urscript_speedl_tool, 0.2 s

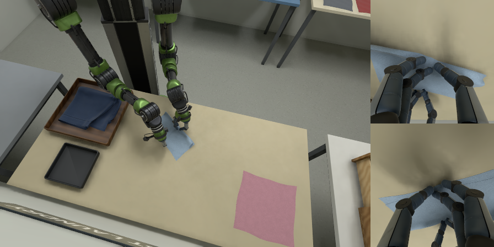R -94 997 412, 6 100 3, -48 0 88, 4, tips 0 -5 146, 12 26 147, -12 6 147. L -1 996 502, -16 98 -12, 78 5 -62, 8, tips 0 12 146, 12 -21 147, -12 -5 147. Base. Camera 1016, 3 88 47, 100 -3 0

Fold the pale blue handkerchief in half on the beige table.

speedl(in_tool([-0.001, 0.001, 0.002, 0.00, 0.00, 0.00]), a=5) # right
rq_move(255) # right
set_thumb([0.000, 0.020, -0.015]) # right
set_index([0.000, -0.020, -0.005]) # right
set_middle([0.000, -0.017, -0.008]) # right
speedl(in_tool([0.000, -0.003, 0.004, 0.00, 0.00, 0.00]), a=5) # left
rq_move(255) # left
set_thumb([0.000, -0.016, 0.000]) # left
set_index([0.000, 0.000, 0.000]) # left
set_middle([0.000, 0.012, 0.001]) # left
set_base([0.000, 0.000, 0.00])
